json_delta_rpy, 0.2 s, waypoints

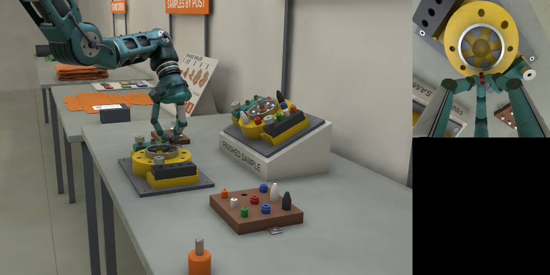R 503 -107 87, 0 0 -100, 42 91 0, 10, tips 0 -12 152, 14 8 152, -10 6 152. Base. Camera -462 -737 400, 84 46 -27, 48 -88 0

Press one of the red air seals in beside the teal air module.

{"arm": {"position": {"x": -0.4, "y": -1.4, "z": -2.8}, "grip": 0.00, "thumb": {"thumb_x": 1.0, "thumb_y": 9.0, "thumb_z": -4.9}, "index": {"index_x": -14.9, "index_y": -10.9, "index_z": -9.9}, "middle": {"middle_x": 11.0, "middle_y": -4.0, "middle_z": -5.0}}, "base": {"forward": -0.2, "left": 0.0, "turn_left": 0.0}}
